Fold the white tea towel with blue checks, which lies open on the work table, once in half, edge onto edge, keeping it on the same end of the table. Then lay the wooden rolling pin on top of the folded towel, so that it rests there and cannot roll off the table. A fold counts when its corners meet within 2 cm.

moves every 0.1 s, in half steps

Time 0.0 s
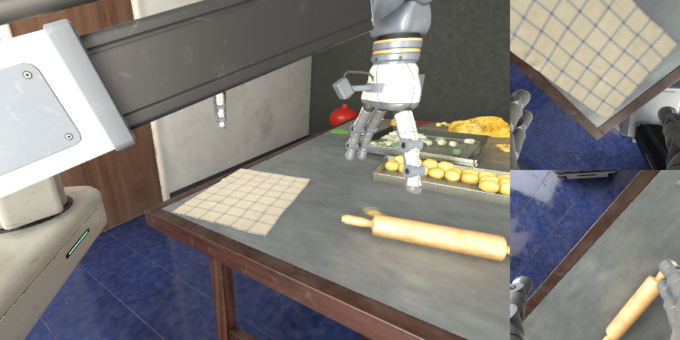C519 R547534348499600500485500599126t500425646i512574647m488574647e526479337 L473533458500600500515500401126t500575645i512426647m488426647e457480439

R499498498 L499496498
R497494499 L499494498
R497484499e500486500 L497484499e499486498
R497470499e500472500 L497470499e498474501
R499456498e500460500 L497456499e500458500
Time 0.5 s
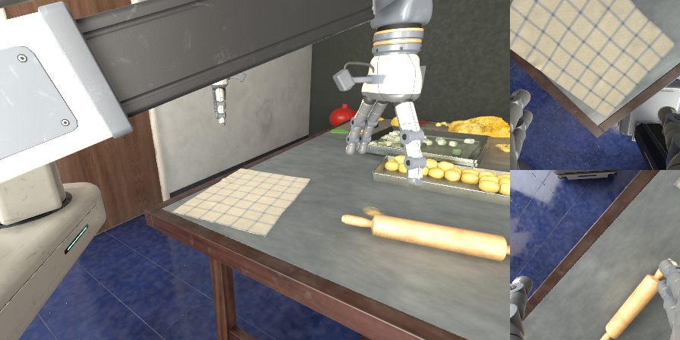C519 R547530348499600499485500599126t500425646i512574647m488574647e526477337 L473529458500600500515500401126t500575645i512426647m488426647e457477439

R499446498e502450499 L499446498e502450499
R499446498e500448500 L499446498e500450500
R497454499e499458498 L497454499e500456500
R497462499e499464498 L497460497e499462498
R497458499e499460498 L497458499e498460501
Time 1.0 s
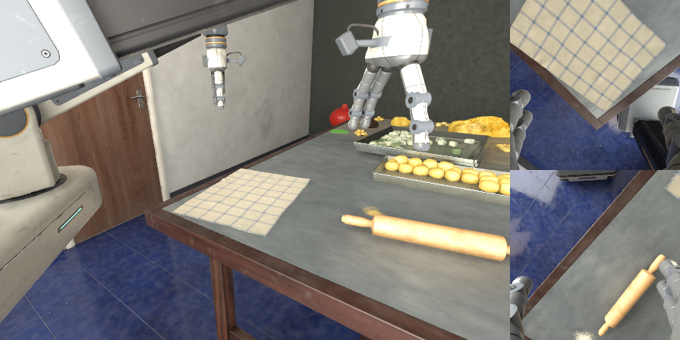C519 R547519348499600500485500599126t500425646i512574647m488574647e526465337 L473518458500600500515500401126t500575645i512426647m488426647e458466439

R499454498e500458500 L499454498e502456499
R499460498e500462500 L499460498e500462500
R499464496e499466498 L499462496e499464498
R497464497e499466498 L497464499e500466500
R497456499e500458500 L497456499e500458500
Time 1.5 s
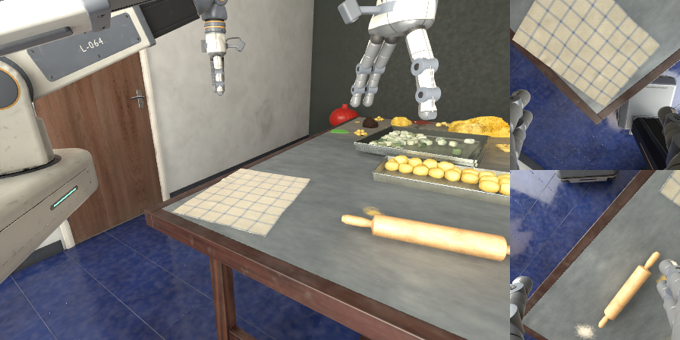C519 R547509348499600499485500599126t500425646i512574647m488574647e526456337 L473508458500600500515500401126t500575645i512426647m488426647e458456439

R497450499e500454500 L497450499e500452500
R499450498e500452500 L499450498e500452500
R499452498e500454500 L499452498e500454500
R499458498e500460500 L499458498e500460500
R497468499e500470500 L497466497e499468498
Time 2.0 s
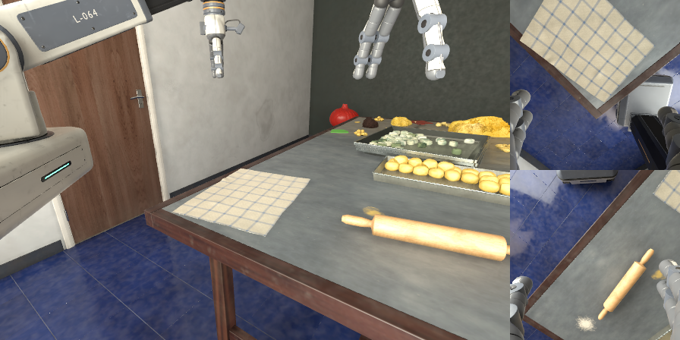C519 R547498348499600499485500599126t500425646i512574647m488574647e526444337 L473497458500600500515500401126t500575645i512426647m488426647e458445439

R497480499e497482499 L497480497e498480501
hold
hold
hold
hold
hold
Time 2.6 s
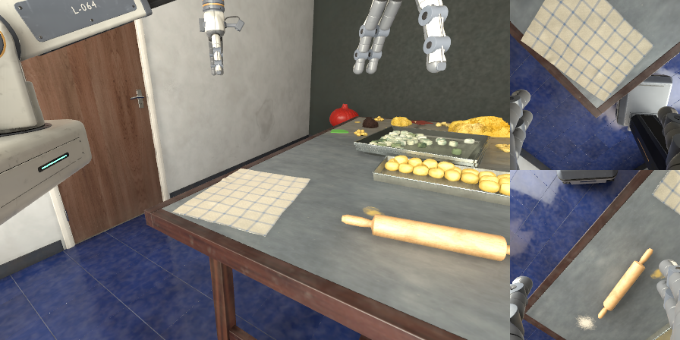C519 R547496348499600499485500599126t500425646i512574647m488574647e526442337 L473496458500600500515500401126t500575645i512426647m488426647e457443439

R491508505500502500500t500506500i500494500m500494500 L494508496500502500500t500494500i500506500m500506500
R486520513500504500500t500512500i500488500m500488500 L490520495500504500500t500488500i500512500m500512500
R477532525501508497500t500511500i500489500m500489500 L485532493502508499500t500488500i500512500m500512500
R474540534501510497500t500509499i500490499m500490499 L482540489502510499500t500490500i500511500m500511500
R467552541501512497500t500507500i500489500m500489500 L477550487500512500500t500493500i500511500m500511500
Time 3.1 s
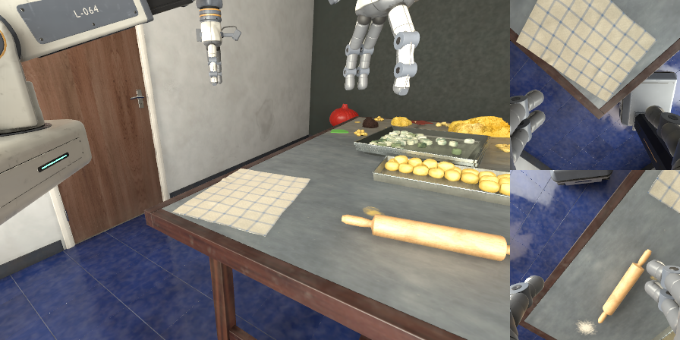C519 R543504354500600500491500600103t500439646i512559647m488559647e522448341 L470503456500600500509500400103t500561646i512441647m488441647e455448437

R463558546499512498500t500506500i500489500m500489500 L475560488500512500500t500495500i500511500m500511500
R460562550501514497500t500506500i500488500m500488500 L474564486500514500500t500495500i500511500m500511500
R461564552501514497500t500507500i500489500m500489500 L473564484502516499500t500494500i500511500m500511500
R460564550501516497500t500507500i500489500m500489500 L473564484502516499500t500493500i500511500m500511500
R460564550501516497500t500508500i500488500m500488500 L473564484502514499500t500492500i500511500m500511500
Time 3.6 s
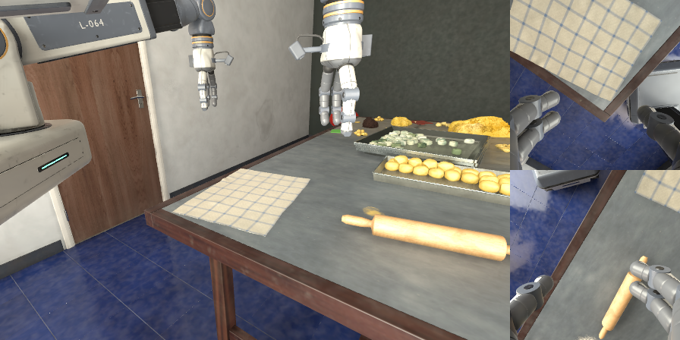C519 R533521367502600499504500600076t500449646i512542647m488542647e513462351 L463520453500600501496501400077t500552646i512457647m488457647e449462433

R460564550502514499500t500508500i500488500m500488500 L474566486500514500500t500491500i500512500m500512500
R460564550502514499500t500509500i500488500m500488500 L472564486500514500500t500491500i500512500m500512500
R461564552501514497500t500509500i500489500m500489500 L471564484502514499500t500491500i500512500m500512500
R459564552501514497500t500509500i500495500m500495500 L473564484502514499500t500491500i500506500m500506500
R459566552503514497500t500512500i500496500m500496500 L473566484502516499500t500489500i500505500m500505500
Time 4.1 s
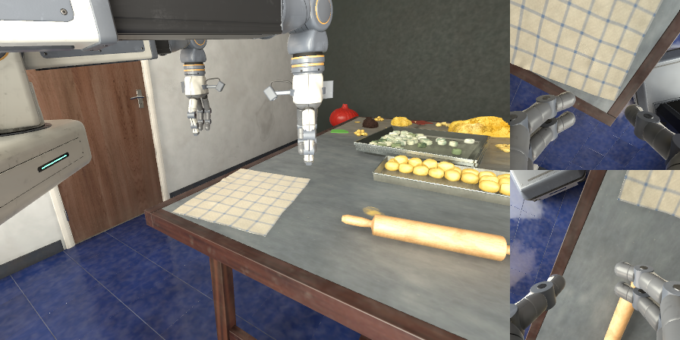C519 R524538381504600500516500599049t500462646i512528647m488528647e504476363 L457538449501600501484501401049t500539646i512472647m488472647e442476428

R460564550503516497500t500512500 L474566486500516500500t500488500
R460564550502514499500t500503499i500495499m500495499 L474564486498514501500t500497499i500504499m500504499
R460564550502514499500t500511497i500489497m500489497 L474564486497514503500t500488496i500510497m500510497
R461564552502514499500t500504499i500497499m500497499 L474564486495514504500t500496499i500502499m500502499
R461564552503516497500t500511498i500495499m500495499 L474564486493516504500t500489498i500505499m500505499
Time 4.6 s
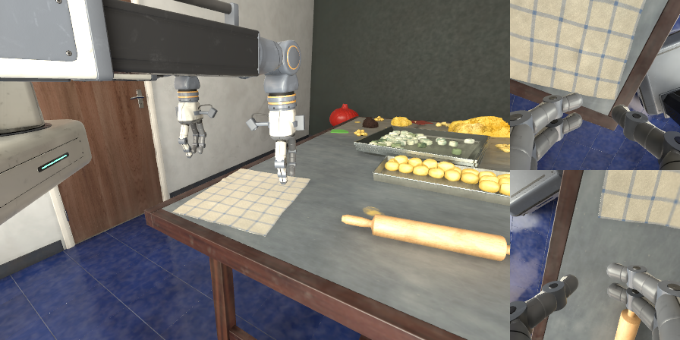C519 R514555394505600500529498596029t500475644i512521645m488521645e495491374 L450555446499600498471498404029t500526644i512479645m488479645e437490426

R461564552503514497500t500499501i500506501m500506501 L474564486493514504500t500501502i500495502m500495502
R460564550501514497500i500505501m500505501 L475564488492514503500i500495501m500495501
R461560547502514499500 L475562488494514502500
R464558544502514499500 L477556487496514501500
R471548538504512499500 L481548487498512501500t500501500
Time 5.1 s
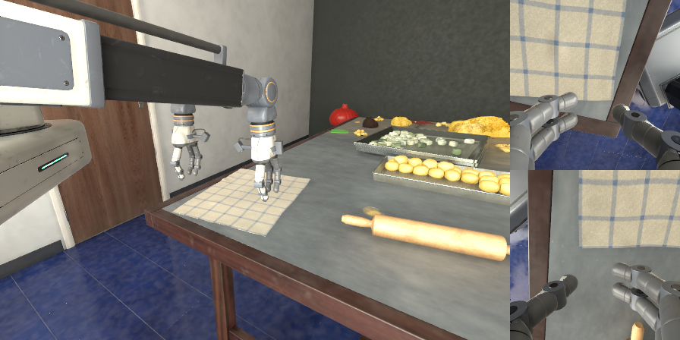C519 R505571406507600500541497591034t500474645i512525646m488525646e487505385 L444571443496600493459492409035t500526646i512474646m488474646e434503426

R475538532501508497500 L483538489498508501500
R480528522502506499500 L487528494498506501500
R486520515502504499500 L492520494
R494508506 L496508495500502500500
hold
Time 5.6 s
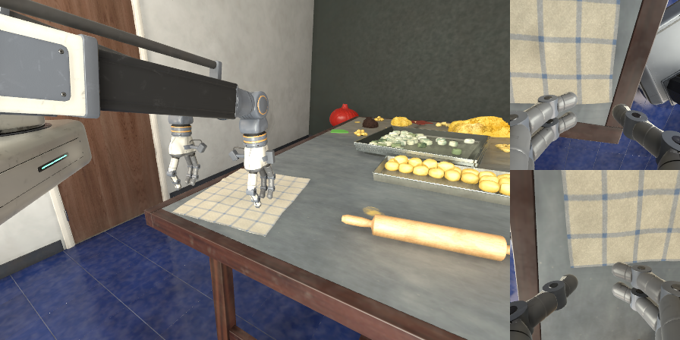C519 R502577411508600501544496589035t500474645i512525646m488525646e483511390 L442577442495600492456491411036t500527646i512474646m488474646e432508426

L499496498
hold
hold
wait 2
R499494496 L499496496
hold
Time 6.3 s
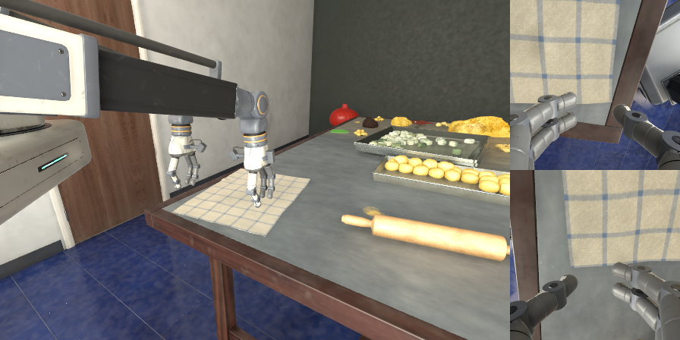C519 R501577411508600501544495589035t500474645i512525646m488525646e483511390 L442577442495600493456491411036t500527646i512474646m488474646e432508426

L499496496
L499496498
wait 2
R497514499501500502500 L497514497502500499500
R495534498501500504500 L494532496503500497500
R494552496501500504500 L494552496507500496500
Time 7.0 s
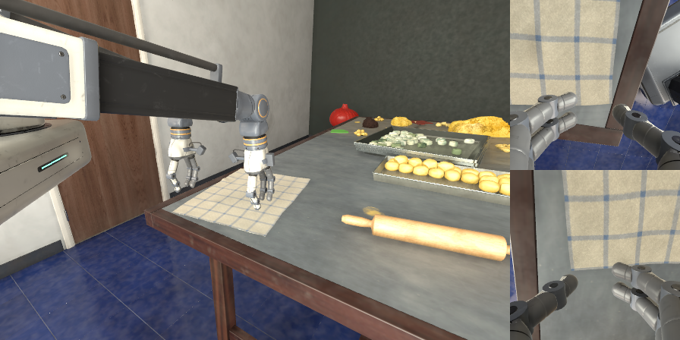C519 R501580411507600501544496589035t500474645i512525646m488525646e483514390 L441580441496600493456492411036t500527646i512474646m488474646e431510425

R496562495501500504500 L494562496509500495500
R497564497 L496564495511500494500
R499562498501500502500 L497560497511500494500
R497548499 L499548496509500495500
R499534498502500499500 L499534496507500496500
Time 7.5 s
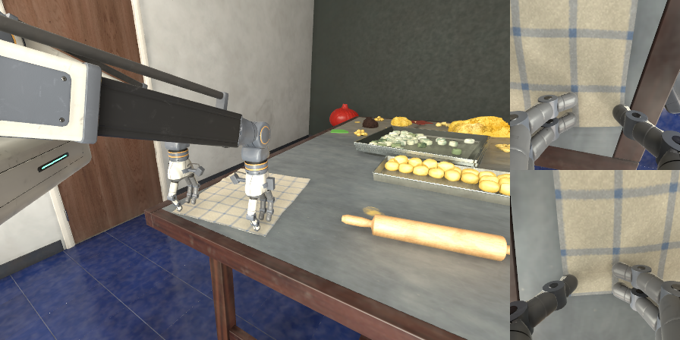C519 R500596411505600502545496589035t500474645i512525646m488525646e484527390 L440596441500600501455501411036t500527646i512474646m488474646e429522421

R499516496 L499516498
Rt500499501 L500510500502500499500
R500510500 Lt500502501
Rt500497502 Lt500503501
Rt500496502 Lt500503502
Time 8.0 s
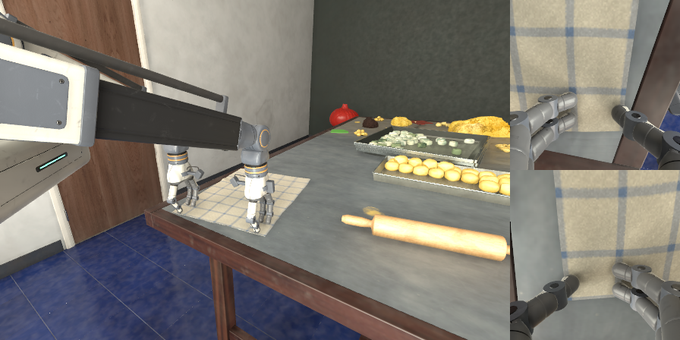C519 R500596410505600502545496589033t500475644i512525646m488525646e484528390 L440597441501600502455502411034t500526644i512474646m488474646e429523421

R501508502t500502502i500496501m500496501 L501506502t500498501i500504500m500504500
R501504502500500500500 L501504502
R501502502t500503501i500495500m500495500 L501502502t500497501i500504500
Rt500504501i500494500m500494500 Lt500497501i500504500m500504500
R500504500t500506500i500494500m500494500 Lt500497501i500504501m500504501
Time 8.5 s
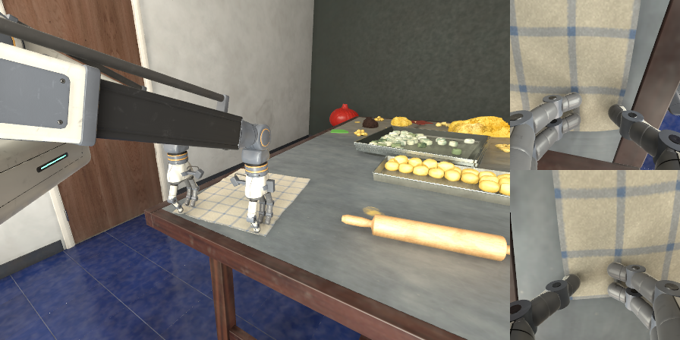C519 R500596410504600501544497590026t500476646i512520647m488519647e484527390 L440596441501600502455502411026t500522645i512479646m488478646e429523421

Ri500495500m500494500 Lt500496500i500504500m500504500
Rt500506500i500494500m500494500 Lt500496500i500505500m500505500
Rt500506500i500494500m500494500 Lt500496501i500506500m500505500
Rt500506500i500494500m500494500 Lm500505500
Rt500506500i500494500m500494500 Lt500497501i500505500m500505500
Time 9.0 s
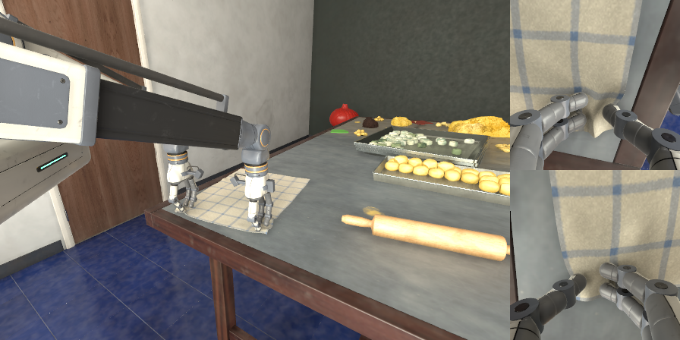C519 R500596410505600501544497590011t500483646i512512647m488511647e484527390 L440596441501600502455503411014t500516645i512485647m488484647e428523421

Rt500506500i500494500m500494500 Lt500496501i500506500m500505500
Rt500506499i500493499m500494499 Lt500496501i500506500m500505500
Rt500506499i500493499m500494499 Lt500496501i500506500m500505500
Rt500506500i500494500m500494500 Lt500496501i500506500m500505500
Rt500505500i500495500m500495500 Lt500496500i500507499m500506499
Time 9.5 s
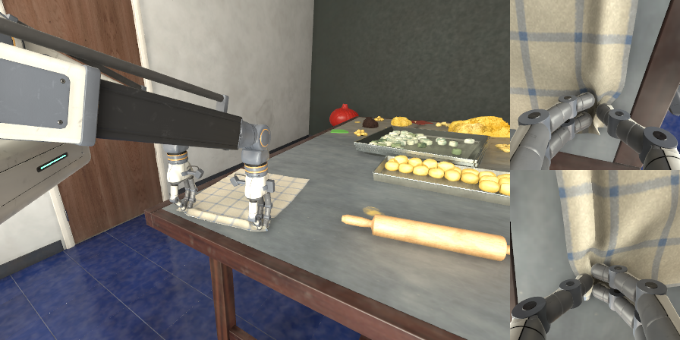C519 R500596410505600502544496589000t500489646i512504647m488504647e484527390 L440596441501600503455503411001t500510646i512492647m488490647e428523421

R500504500t500505500i500496500 Lt500501500i500507499m500506499
Rt500503499i500498499m500497499 Lt500501500i500507499m500506499
Rt500507497i500495498m500494497 Lm500506500
Rt500511495i500492496m500491496
Rt500513494i500491496m500490495 Li500502499m500502499
Lt500495498i500505498m500504498
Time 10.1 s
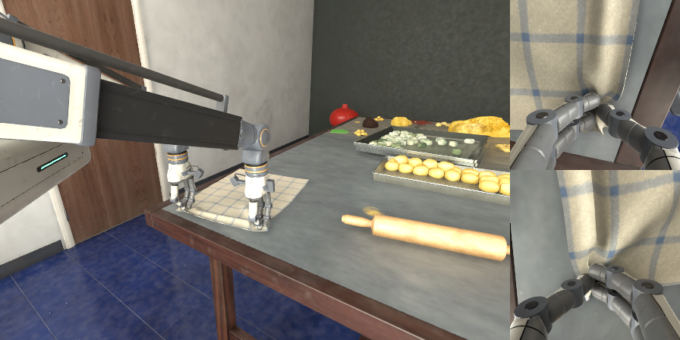C519 R500596410505600502544496590000t500491646i512502646m488503647e484527390 L440596441501600503455503411000t500511646i512497647m488494647e428523421

Lt500491497i500508497m500507497
Lt500489496i500510496m500509496
R499502498 L499502498
R499490496 L500490500498500501500i500508496
R496474495 L502474499497500503500
R495452491 L503452501493500504500m500509496
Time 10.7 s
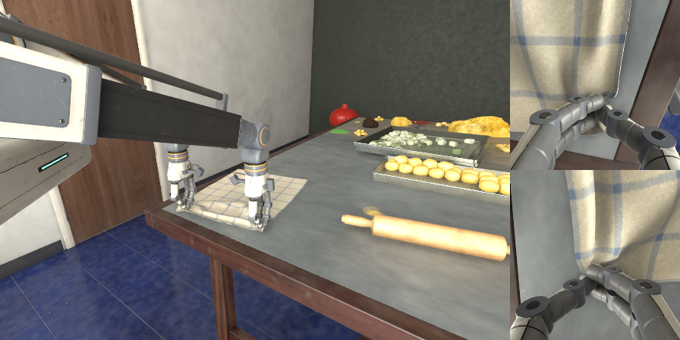C519 R500594410505600502544496589000t500494645i512499645m488503647e484526389 L441595441501600502455502411000t500508645i512502645m488495647e429521421

R492438488 L502438499491500505500
R492436488 L503436501491500505500
R492442490 L502442499493500504500
R495454491 L503456501495500504500
R497468492 L500468500496500501500
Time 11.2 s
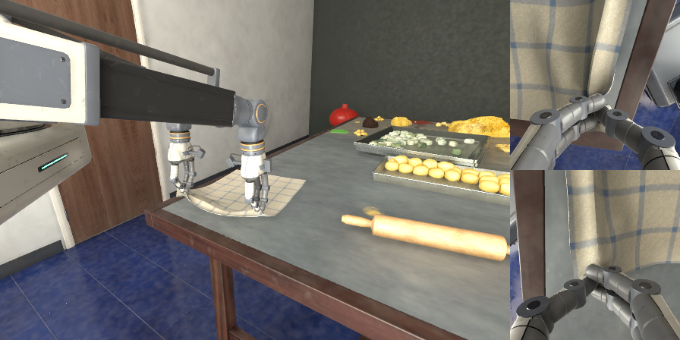C519 R498581408505600502544496589000t500494645i512499645m488502647e482514386 L441581442497600495455494411000t500508645i512502645m488495647e431511424

R499482496 L500482500
L499492498498500501500
hold
R499498498 L499498498
hold
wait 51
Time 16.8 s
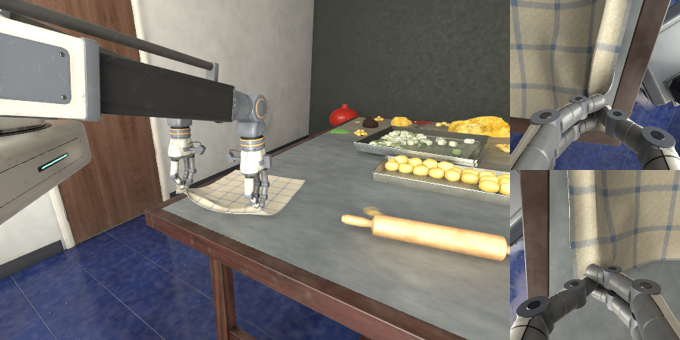C519 R498579408505600502545496589000t500494644i512499645m488502647e482512386 L441579442496600494455493411000t500508645i512502645m488495647e431509425

hold
hold
hold
hold
hold
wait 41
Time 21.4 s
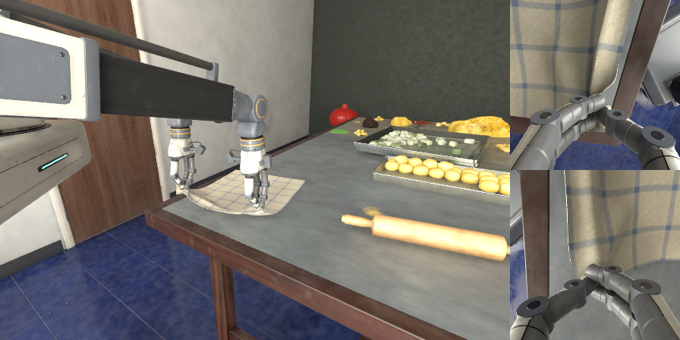C519 R498579408505600502545496589000t500494644i512499645m488502647e482512386 L441579442496600494455493411000t500508645i512502645m488495647e431509425

hold
hold
hold
hold
hold
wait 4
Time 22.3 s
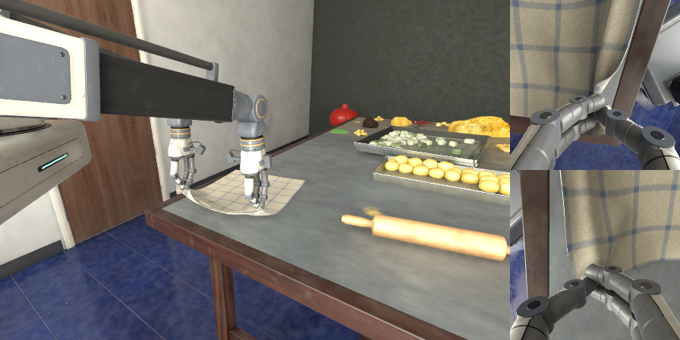C519 R498579408505600502545496589000t500494644i512499645m488502647e482512386 L441579442496600494455493411000t500508645i512502645m488495647e431509425

hold
hold
hold
hold
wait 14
R490512489 L496506495
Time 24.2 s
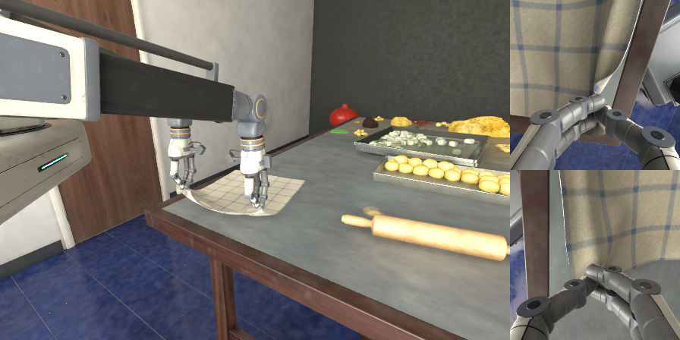C519 R498579408505600502545496589000t500494644i512499645m488502647e481512386 L441579442496600494455493411000t500508645i512502645m488495646e431509425

R480528479 L495518491
R476546474 L492528488498500501500
R480554479 L491532486
R489554487 L492530488
R497544497 L492522490
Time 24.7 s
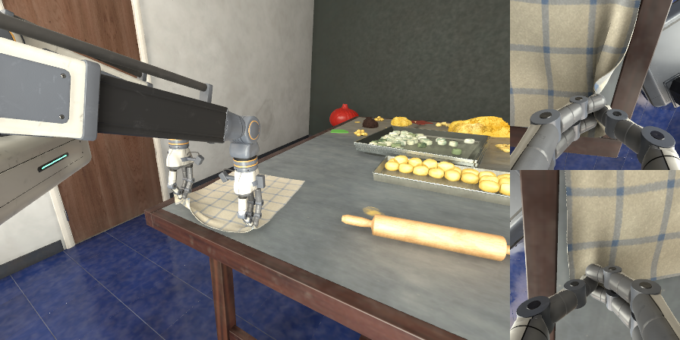C519 R494591403505600502545496589000t500494644i512499645m488502647e478521382 L439586439496600493455492411000t500508645i512502645m488495646e430515424

R501532504 L496514493
R502524506 L496508495
hold
R502502499
hold
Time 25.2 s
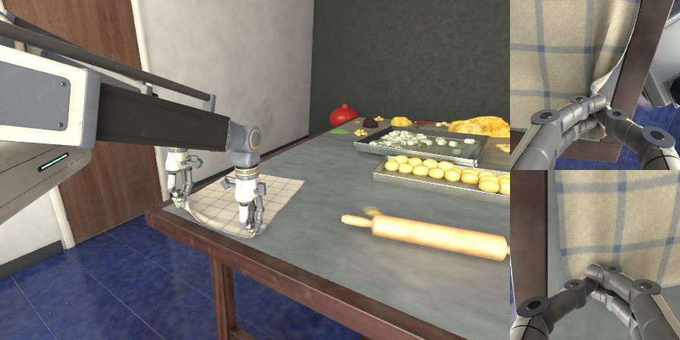C519 R495596404505600502545496589000t500494644i512499645m488501647e478526383 L439588439496600493455492411000t500507645i512504644m488495646e430517423

hold
Lt500492496
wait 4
Rt500504498i500500499m500496498
Rt500492500i500513501m500510500
Rt500481501i500519501m500522500
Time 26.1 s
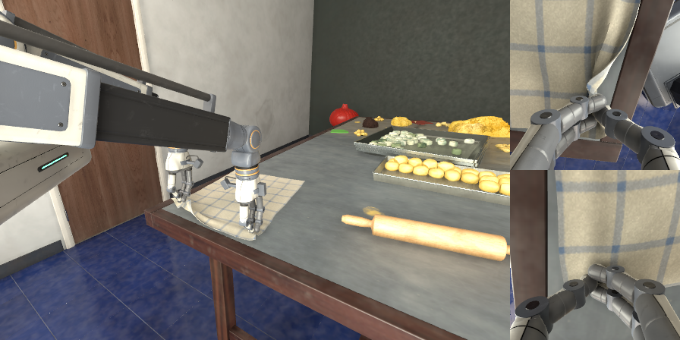C519 R495595404505600502545496589000t500492644i512504645m488504646e478526383 L439588439496600493455492411000t500507645i512503645m488495646e430517423

Rt500479502i500524502m500524501
Rt500485501i500518501
hold
hold
hold
hold
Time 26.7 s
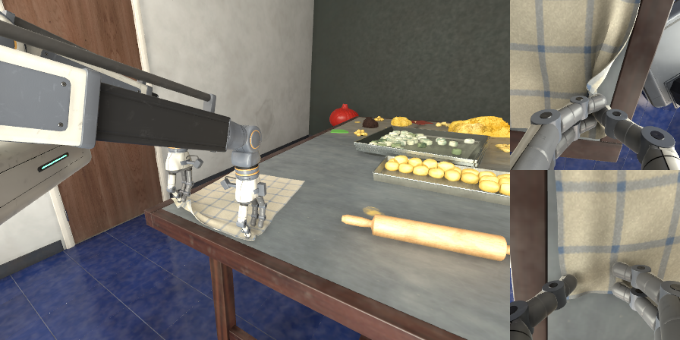C519 R495596404505600502545496589036t500473646i512526647m488525647e478526383 L439588439496600493455492411000t500507645i512503645m488495646e430517423

hold
hold
hold
hold
hold
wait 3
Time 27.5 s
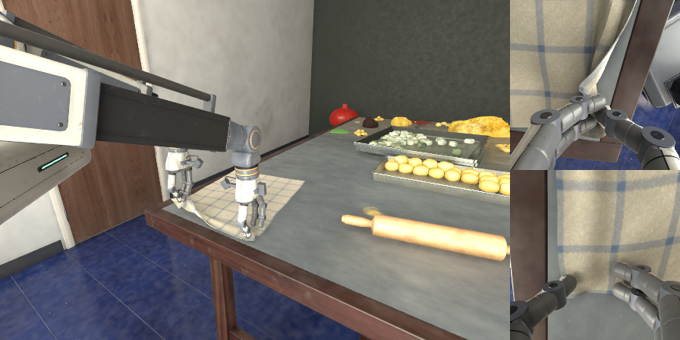C519 R495596404505600502545496589036t500473646i512526647m488525647e478526383 L439588439496600493455492411000t500507645i512503645m488495647e430517423

hold
hold
hold
hold
hold
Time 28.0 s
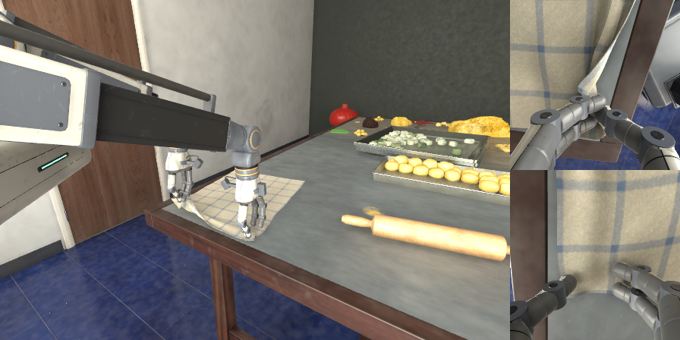C519 R495596404505600502545496589036t500473646i512526647m488525647e478526383 L439588439496600493455492411000t500507645i512503645m488495647e430517423

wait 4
R496496506501500504500
R492496509503500508500
R494502508
R496510501
hold
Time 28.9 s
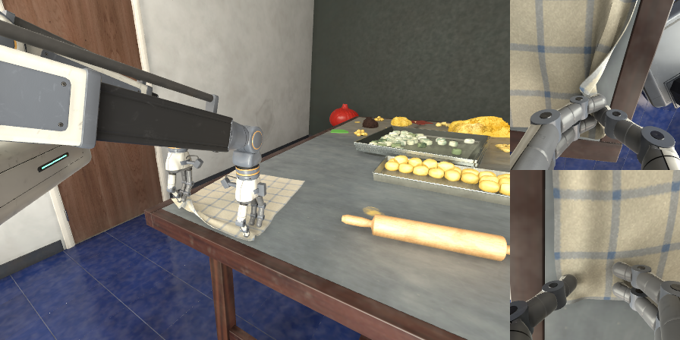C519 R494596406501600503545497589035t500473645i512526647m488525647e479527384 L439588439496600493455492411000t500507645i512503645m488495647e430517423

R499506498
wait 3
Rt500499501
hold
Rt500504501i500495500m500494500
hold
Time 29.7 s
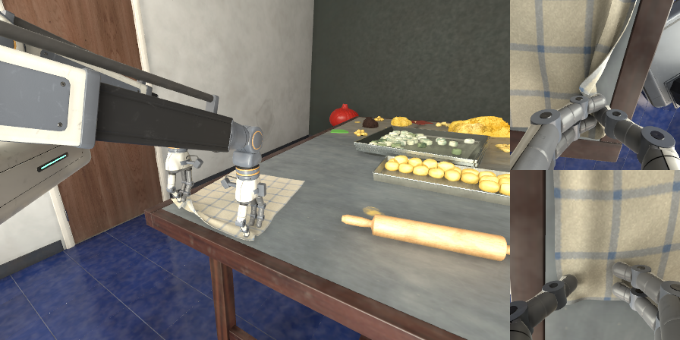C519 R493596406501600502545498589034t500474645i512525647m488525647e480527385 L439588438496600493455492411000t500507645i512503645m488495647e430517423

Rt500504500i500495500m500494500
Rt500505500i500494500m500494500
Ri500495500m500494500
Rt500504501i500494500m500494500
Rt500504501i500494500m500494500
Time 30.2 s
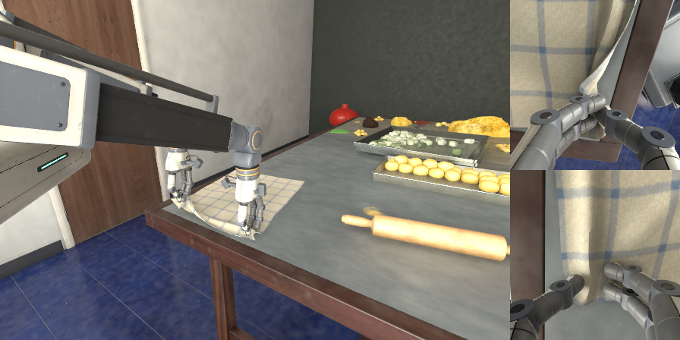C519 R494596406501600502545497589018t500481645i512517647m488516647e479527385 L439588438496600493455492411000t500507645i512503645m488495647e430517423

Rt500504501i500494500m500494500
Rt500504501i500494500m500494500
Rt500504501i500494500m500494500
Rt500504501i500494500m500494500
Rt500504500i500494499m500494499
